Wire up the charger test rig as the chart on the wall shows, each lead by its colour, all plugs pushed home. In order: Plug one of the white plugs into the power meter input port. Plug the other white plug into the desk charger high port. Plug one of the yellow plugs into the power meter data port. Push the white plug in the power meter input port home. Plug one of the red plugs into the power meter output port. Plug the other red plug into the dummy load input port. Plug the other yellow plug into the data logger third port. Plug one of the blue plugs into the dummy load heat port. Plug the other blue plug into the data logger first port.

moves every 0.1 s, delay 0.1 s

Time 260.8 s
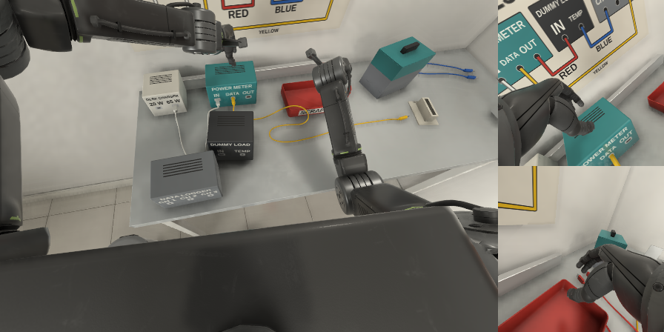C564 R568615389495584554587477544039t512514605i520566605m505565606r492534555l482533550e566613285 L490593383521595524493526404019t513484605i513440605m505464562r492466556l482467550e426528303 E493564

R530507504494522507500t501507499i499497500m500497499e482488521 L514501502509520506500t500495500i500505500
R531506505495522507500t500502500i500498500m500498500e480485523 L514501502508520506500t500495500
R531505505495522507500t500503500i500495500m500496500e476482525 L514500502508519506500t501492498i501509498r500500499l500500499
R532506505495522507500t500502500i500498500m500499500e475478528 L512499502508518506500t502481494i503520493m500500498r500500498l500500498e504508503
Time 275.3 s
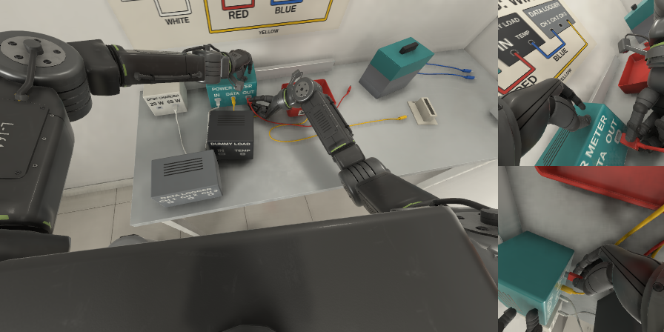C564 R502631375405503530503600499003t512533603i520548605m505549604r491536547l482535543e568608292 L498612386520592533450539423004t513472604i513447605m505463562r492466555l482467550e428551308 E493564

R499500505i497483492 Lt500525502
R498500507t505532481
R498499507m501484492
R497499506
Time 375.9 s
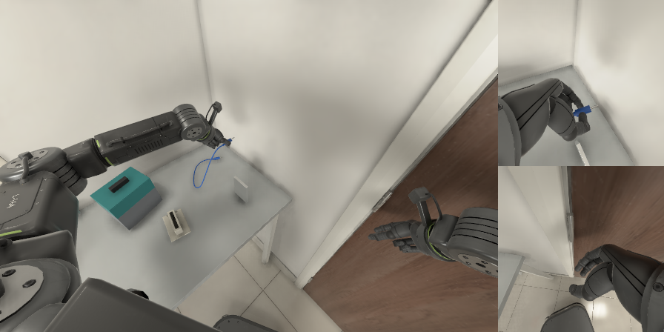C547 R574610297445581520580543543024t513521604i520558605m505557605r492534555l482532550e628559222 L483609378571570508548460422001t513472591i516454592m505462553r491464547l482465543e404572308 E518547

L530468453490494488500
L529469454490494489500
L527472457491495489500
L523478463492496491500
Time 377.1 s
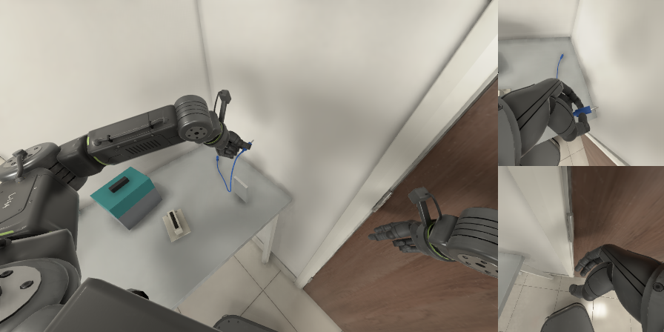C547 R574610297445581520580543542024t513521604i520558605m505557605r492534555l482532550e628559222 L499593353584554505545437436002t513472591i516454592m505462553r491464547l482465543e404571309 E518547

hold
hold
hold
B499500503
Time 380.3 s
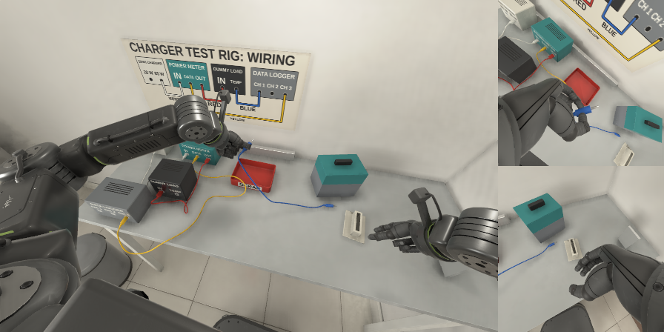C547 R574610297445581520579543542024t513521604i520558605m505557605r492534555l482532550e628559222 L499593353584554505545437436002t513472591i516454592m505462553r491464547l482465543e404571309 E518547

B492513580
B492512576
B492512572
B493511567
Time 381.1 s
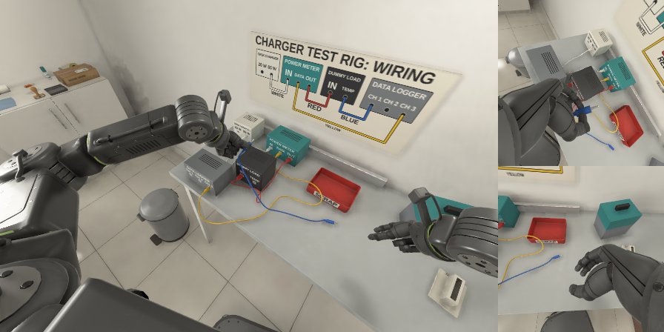C547 R574610297445581520580543542024t513521604i520558605m505557605r492534555l482532550e629559220 L499593353584554505545437436002t513472591i516454592m505462553r491464547l482465543e407571311 E518547

B497505530
B498504521
B499502512
hold
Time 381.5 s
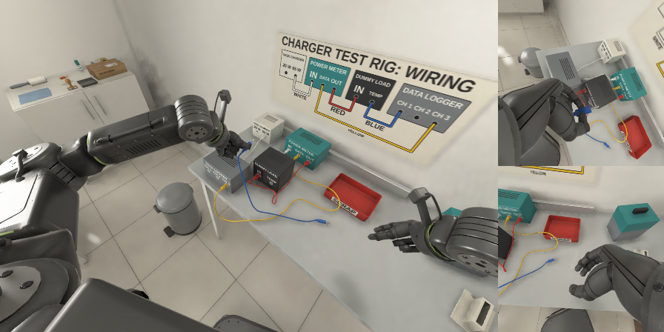C547 R574610297445581520580543542024t513521604i520558605m505557605r492534555l482532550e629559222 L499593353584554505545437436002t513472591i516454592m505462553r491464547l482465543e405571310 E518547

hold
hold
hold
hold
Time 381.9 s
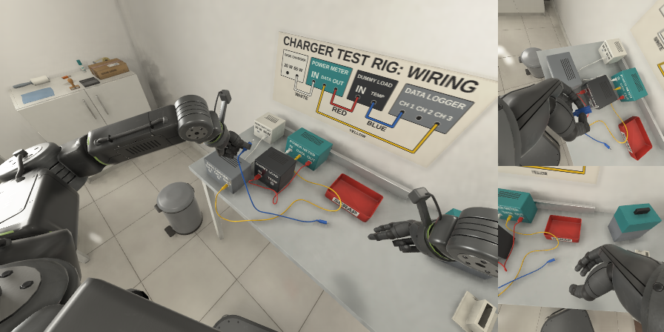C547 R574610297445581520579543542024t513521604i520558605m505557605r492534555l482532550e628559222 L499593353584554505545437436002t513472591i516454592m505462553r491464547l482465543e404571309 E518547

hold
hold
hold
R498500501500498500500 L501502499
R496500504501496500500 L501506499499500501500
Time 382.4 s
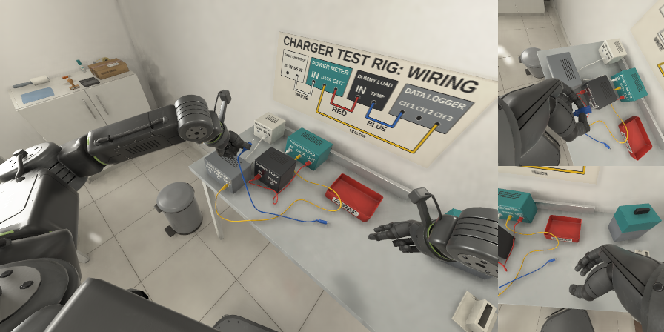C547 R574610298445581520579543543024t513521604i520558605m505557605r492534555l482532550e628559222 L499593353584554505545437436002t513472591i516454592m505462553r491464547l482465543e404571309 E518547

R493502510501491500500 L503514499498500502500
R491503515502486500500 L505521500497500503500
R488504520503482500500 L507529501497499503500
R486504523503479501500 L509534501496499504500
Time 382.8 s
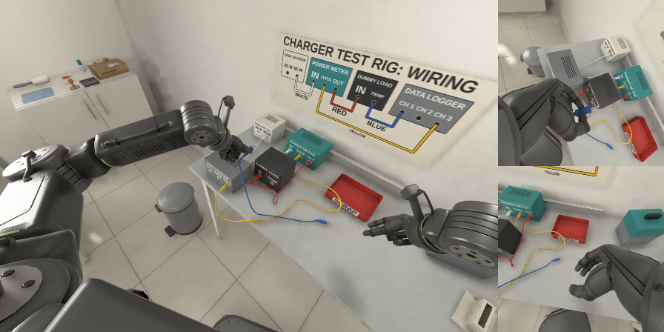C547 R571611302443581514573543554024t513521604i520558605m505557605r492534555l482532550e628560226 L501599353582557504547436438002t513472591i516454592m505462553r491464547l482465543e407573310 E518547

R485504525504478501500 L510536501496499505500
R485504527504477501500 L510535501495499505500
R485504527505477500500 L511535501495499505500t500494497e517509508
R485503526506477500500 L511534501495499505500t500492497i501507496e516503509
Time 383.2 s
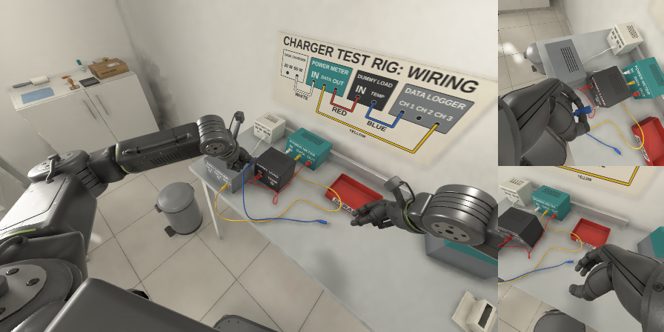C547 R567613310440580502558541571024t513521604i520558605m505557605r492534555l482532550e627561232 L504610354579561501550436442002t513472591i516454592m505462553r491464547l482465543e411577311 E518547

R485503526507478500500 L512535501496499505500t501493497e518504509
R485503526508478501500 L512536502496499505500t502492496e520508508
R485503526509478501500 L512537501495499505500t502491496i502509495
R484503526510479501500 L513537500495499505500t502489495i502510494
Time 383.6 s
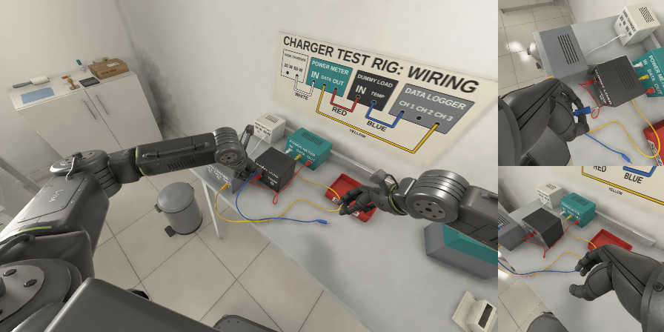C547 R562614319440580492536535586024t513521604i520558605m505557605r492534555l482532550e625563240 L508623355576565499554436446002t512472590i516454592m505462553r491464547l482465543e417579314 E518547

R485504526511479501500 L512536499495499504500t502488494
R485505527512480501500e490505523 L511536499496499504500t503487493i501511493
R485504527513481500500e489506523 L509534501497499504500
R485503527513481500500 L509532503497500503500
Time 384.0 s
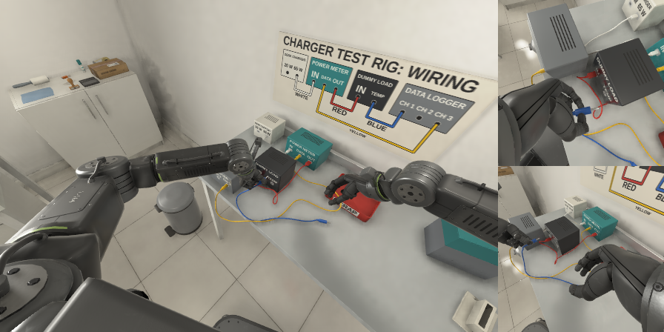C547 R556616329442581487511523597024t513521604i520558605m505557605r492534555l482532550e621566249 L512637355572569495558436451001t511472590i516454592m505462553r491464547l482465543e425585316 E518547

R485504526514482500500 L507530505498500502500
R485505525515483500500 L505528507
R484505524517484500500 L504526508
R483503523518485500500 L503524508
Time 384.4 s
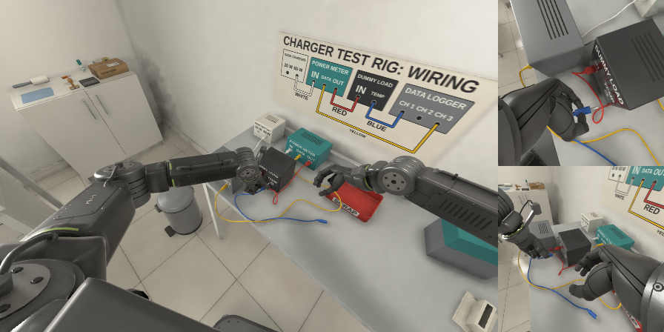C547 R551617338445583489490507599024t513521604i520558605m505557605r492534555l482532550e617570256 L515647357571570493559436452001t511472590i516454592m505462553r491464547l482465543e431589315 E518547

R482503523519486500500 L503523507
R483503524519487499500 L503522507
R483504524520488499500 L502518507
R484503524521489498500i500501500 L500515506
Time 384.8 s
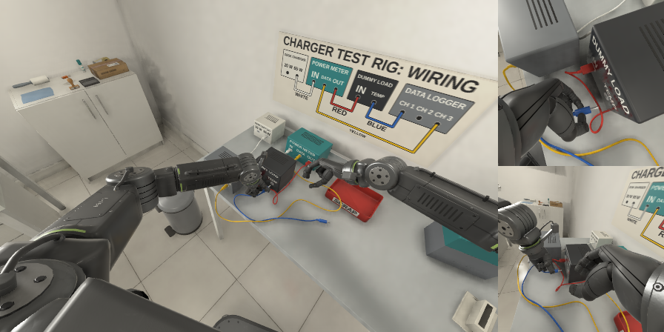C547 R546618346447584497475488596024t513521604i520558605m505557605r492534555l482532550e613574260 L516654360571570493559436452001t511472590i516454592m505462553r491464547l482465543e434592315 E518547

R484503523521490497500t500505500i500499500m500498500 L499509505t503489495i502510494
R485503523521492496500t500501500m500499500 L498506503t503493497i502507496
R485503523521494496500t500504500m500498500 Lt502494497i501505497
R484504524522495495500t501509498i499495499m500495499r500500498l500501499 Lt502494497
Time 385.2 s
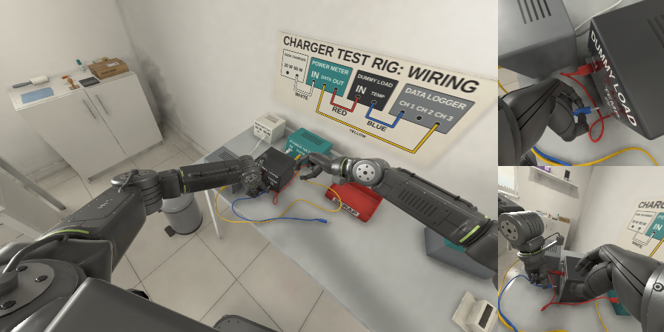C547 R540620356449585513463465586020t513523604i520557605m505556605r492534555l482532550e606582265 L516658362571570494560436452002t512472591i517454592m505462553r491464547l482465543e436593314 E518547

R484504523522497494500t500499500i500501500m501500500r500500501l500501500e480518511
R484504523523498494500t500504499i500497500m500498499r500501500e479518510
R483503522523499494500t499497501i500500501m500501501r500500501l500500501e478519509
R483504522523500494500t500501500m500499500e473526507
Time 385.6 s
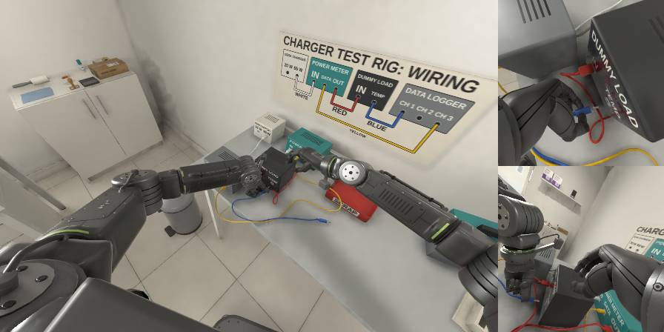C547 R536621364454583530457449575015t513527604i520555605m505554604r492534555l482533550e601586267 L516658362571570494560436452002t512473590i516454592m505462553r491464547l482465543e436593314 E518547

R484508520521500494500t501510497i499496498m500494498r500500498l500500499 L500499499
R487514517517501495500t500501500i500498500m500499500r500500501l501500500
R492524509511501496500t501506498i500496499m500497499r500500499l500500499
R496531503507501498500t499493502i501501501m500503502r500500501l500500501
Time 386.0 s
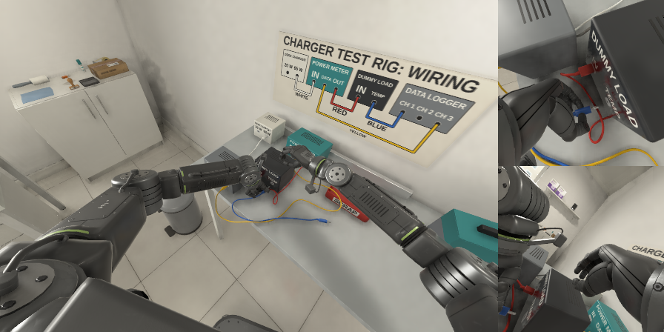C547 R531625372459577549453436560008t513531603i519552605m505551604r492534555l482533549e589598268 L516658362571570494560436452002t512473590i516454592m505462553r491464547l482465543e436593314 E518547

R500530500m500502501
R501524499
R501515499
R500508498
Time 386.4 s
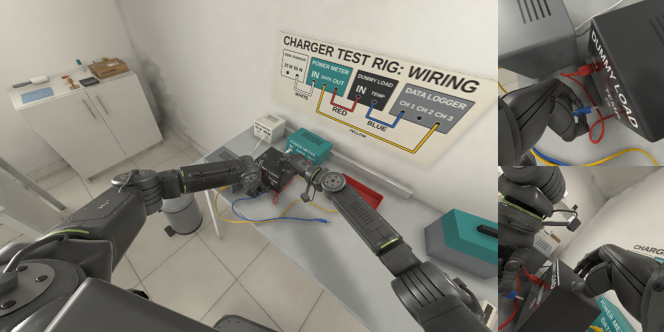C547 R531633372459575552453434559014t512526604i520553605m505553605r492534555l482533550e582605266 L516658362571570494560436452002t512473590i516454592m505462553r491464547l482465543e436593314 E518547

hold
Rt500495502
Rt500493502
Rt500491502
Rt500490502
Rt500489503
Rt500488503
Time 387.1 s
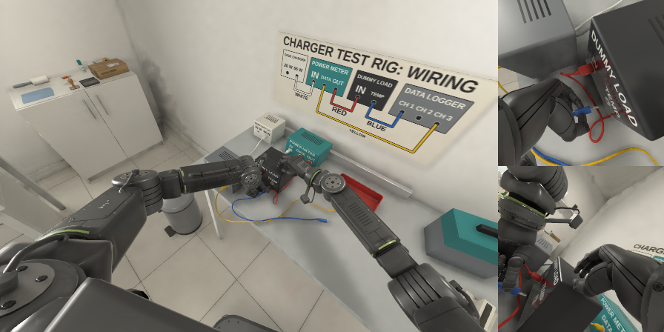C547 R531634372460575552453434559010t513531603i520553605m505553605r492534555l482533550e581607266 L516658362571570494560436452002t512473590i516454592m505462553r491464547l482465543e436594315 E518547

Rt501487503
Rt501486503 L500500500
Rt501485503
Rt500484503
R498503499t500483503
hold
Rt501482502
Rt501481502
L500499501500500501500
R499505499t501480503 L501499502499499502500
R499506499t501479503 L503499504497498503500
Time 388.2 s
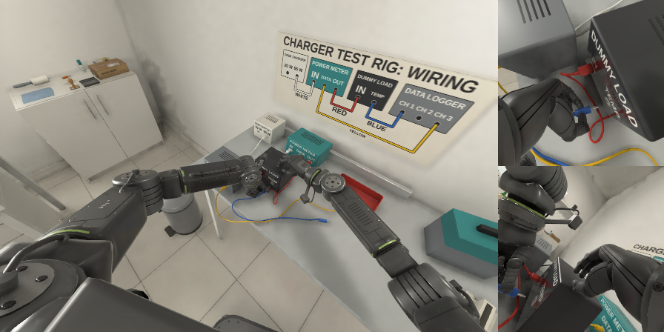C547 R531634372460575552453434559011t512529603i520553605m505553605r492534555l482533550e581607266 L516658363570571494560436452002t512473590i516454592m505462553r491464547l482465543e437593315 E518547

R499508499 L504500506495497504500
Rt501478503 L505500507495496505500
R499508500t501476503 L505500506496497504500
Rt501475503 L503499504497498503500
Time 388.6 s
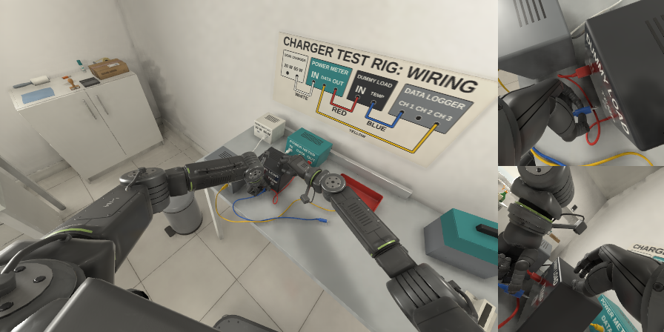C547 R531634373459575552453434558010t513530603i520553605m505553605r492534555l482533550e581607267 L517658364568573493564436456002t512473590i516454592m505462553r491464547l482465543e441593316 E518547

Rt501473503
Rt500472503 L500500501
Rt500471503
Rt500470502
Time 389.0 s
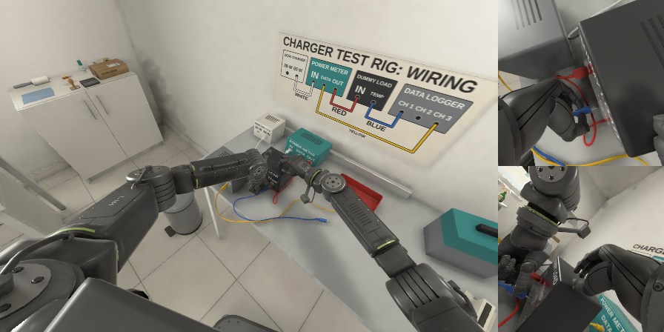C547 R531634373459575553453434558010t513530604i520553605m505553605r492534555l482533550e580607267 L518658366566575492566437459002t512473590i516454592m505462553r491464547l482465543e444592317 E518547

Rt500469502
hold
Rt499468501
hold
Rt499467501 L500501501
R498508499
Rt499467501
hold
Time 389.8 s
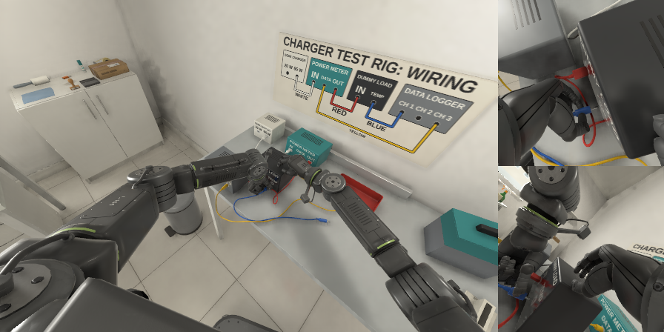C547 R531634373459575553453434558011t513529603i520553605m505553605r492534555l482533550e580607267 L518658366566575492566437459002t512473590i516454592m505462553r491464547l482465543e445592317 E518547

hold
Rt500467502
Rt500467502
hold
L500500501
L500499501
L501499502499501501500
L502499502
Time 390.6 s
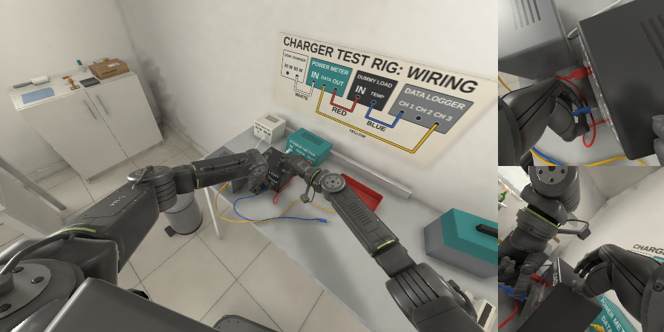C547 R531634373459575553453434558012t513528603i520553605m505553605r492534555l482533550e581607267 L518658366566575492566437459002t512473590i516454592m505462553r491464547l482465543e445592317 E518547

L502499503
Rt501466501 L502499504500500500500
hold
L501500503
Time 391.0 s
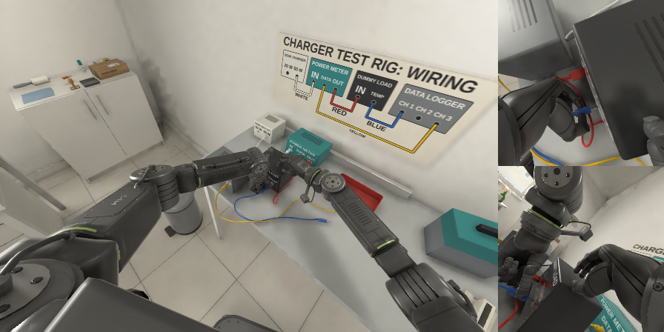C547 R531634373459575553453434558012t513528603i520553605m505553605r492534555l482533550e580607267 L519658366565575491566437459002t512473590i516454592m505462553r491464547l482465543e446592318 E518547

hold
hold
hold
R499510499 L502500501t503491496i502508495
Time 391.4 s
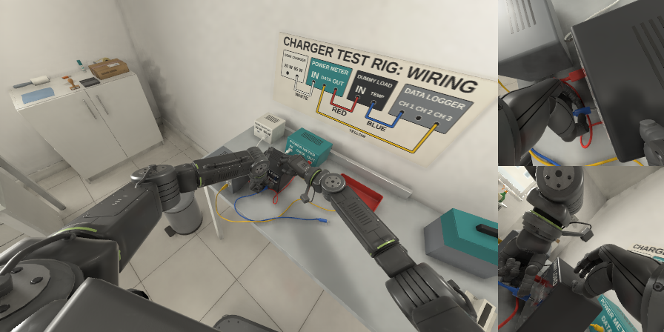C547 R531634373459575553453434558012t513528603i520553605m505553605r492534555l482533550e580607267 L519658367566575491566437459002t511473590i516454592m505462553r491464547l482465543e447592318 E518547

L503500502t504485493i503513492m500500501r500500501
R499511499 L504500504499499500500t504480488i503517487
R499512499 L505500505t506478487i503519485
L507499506499498501500t507477485i505521483r500499499
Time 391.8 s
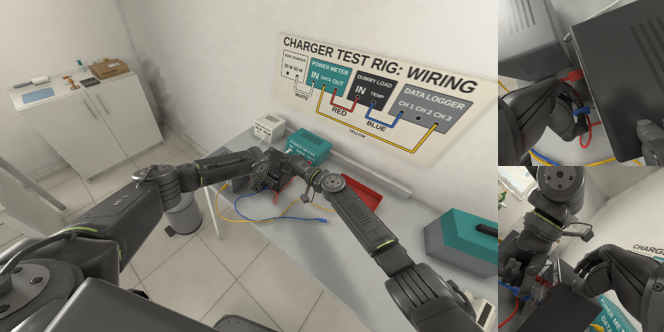C547 R532634373460575553453434558012t513529603i520553605m505553605r492534555l482533550e580607268 L520658368566575491566437460001t510471590i516454592m505462553r491464548l482465543e448592318 E518547

Rt501466502 L508499507499498501500m500500499
L508499508499498502500t508477485
Rt502465502 L508500508499498501500
L507500508499498501500
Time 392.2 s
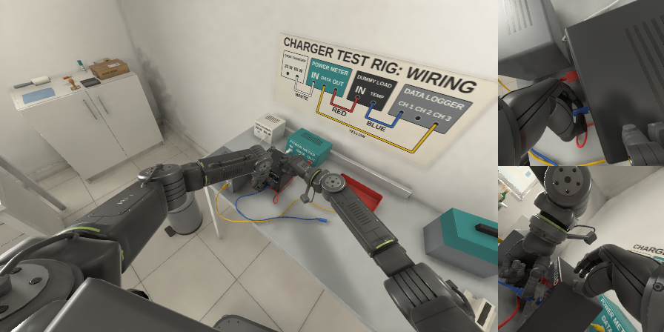C547 R532635374460575553453434558010t512530603i520553605m505553605r492534555l482533550e580607268 L521658370565576491568437462000t509470590i515453592m505462553r491464547l482465543e452592319 E518547

R499511501 L506500508
Rt503464501
Rt504464501
Rt504463501
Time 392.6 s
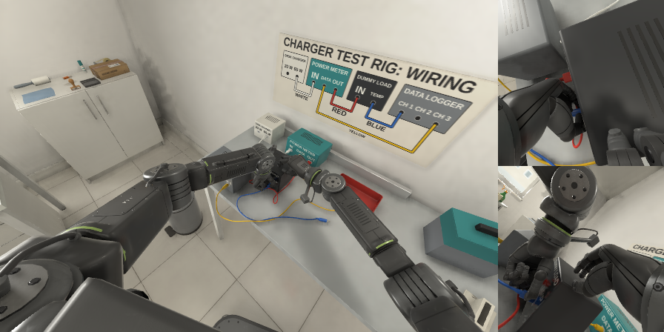C547 R532635374460575553453434558010t512530603i520553605m505553605r492534555l482533550e580607268 L522658371564576492569438464000t508470589i515453592m505462553r491464547l482465543e454591319 E518547

hold
hold
Rt504463501
L504500505
hold
L505500506
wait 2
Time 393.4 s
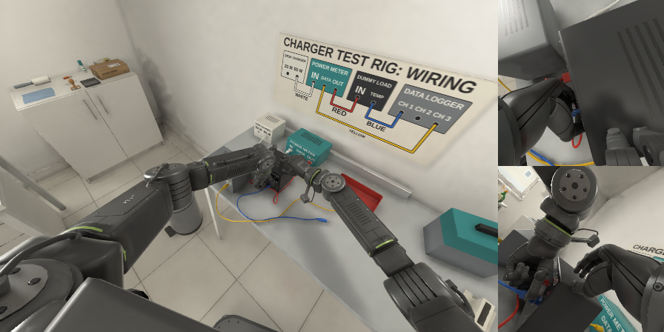C547 R532635374460575553453434558011t513529603i520553605m505553605r492534555l482533550e580607268 L522658371564576492569438464000t508470589i515453592m505462553r491464547l482465543e454591319 E518547

Rt505463501
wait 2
L504499504
L503499503
L501499501
Rt505463501 L498499499i506523482
